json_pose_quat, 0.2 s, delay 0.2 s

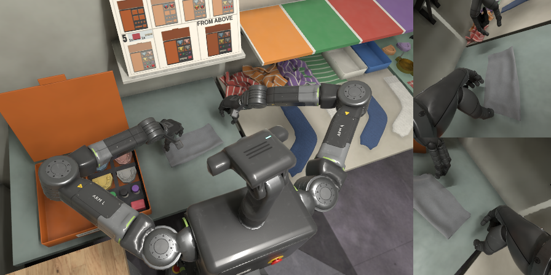R 487 -174 897, -10 0 -99, 90 42 -9, 25, tips 14 19 124, 15 74 125, 6 44 74, -10 40 66, -21 39 59. L 462 71 878, -2 0 -100, -64 76 1, 69, tips 15 -3 125, 21 -87 126, 4 -88 125, -12 -89 121, -27 -91 109. Base. Camera -114 215 1901, 46 -23 -86, -34 -94 7
{"right": {"position": [0.487, -0.174, 0.897], "rotation": [0.043, -0.536, -0.843, 0.027], "gripper": 0.025, "thumb": [0.014, 0.019, 0.124], "index": [0.015, 0.074, 0.125], "middle": [0.006, 0.044, 0.074], "ring": [-0.010, 0.040, 0.066], "little": [-0.021, 0.039, 0.059]}, "left": {"position": [0.462, 0.071, 0.878], "rotation": [0.011, 0.343, -0.939, -0.003], "gripper": 0.069, "thumb": [0.015, -0.003, 0.125], "index": [0.021, -0.087, 0.126], "middle": [0.004, -0.088, 0.125], "ring": [-0.012, -0.089, 0.121], "little": [-0.027, -0.091, 0.109]}, "base": [0.000, 0.000, 0.000]}

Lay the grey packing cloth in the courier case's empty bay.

{"right": {"position": [0.487, -0.174, 0.898], "index": [0.015, 0.075, 0.125], "middle": [0.006, 0.044, 0.075], "little": [-0.021, 0.040, 0.059]}, "left": {"position": [0.461, 0.036, 0.867], "rotation": [-0.003, 0.232, -0.973, 0.010], "gripper": 0.049, "thumb": [0.016, -0.013, 0.124], "index": [0.021, -0.084, 0.126], "middle": [0.004, -0.086, 0.125], "little": [-0.028, -0.091, 0.108]}}
